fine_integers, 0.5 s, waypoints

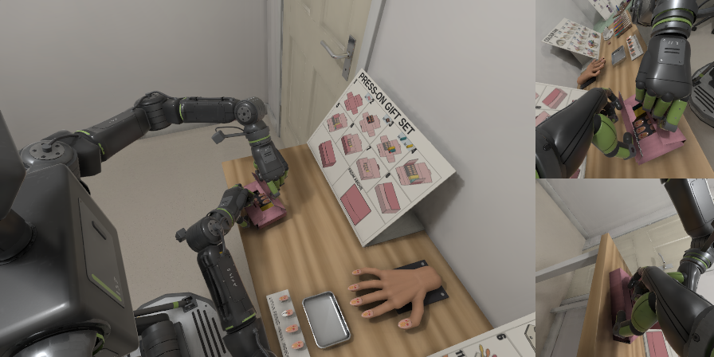R 420 119 828, 59 4 -81, 36 88 30, 29, tips 16 16 107, 16 77 107, 6 44 74, -10 40 66, -21 39 59. L 484 127 871, 1 0 -100, -5 100 0, 30, tips 15 -16 107, 16 -78 107, 6 -44 74, -10 -40 66, -21 -39 59. Base. Camera 265 -346 1548, 27 58 -77, 90 -44 -2
41950,11856,82766,5948,24588,2442,2915,1558,1633,10705,1600,7720,10742,586,4377,7384,-988,4039,6587,-2133,3895,5948,48440,12687,87123,-791,31354,-50,2970,1478,-1623,10678,1624,-7827,10738,601,-4360,7435,-953,-4002,6626,-2123,-3885,5945,0,0,0

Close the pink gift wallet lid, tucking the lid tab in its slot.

41894,11869,82457,5962,24613,2338,2927,1553,1642,10703,1597,7836,10747,588,4378,7395,-990,4041,6573,-2107,3901,5945,46656,12467,84492,-807,31385,-69,2996,1684,-1526,10678,1626,-7811,10734,573,-4351,7460,-955,-4007,6639,-2099,-3879,6001,19,11,-1
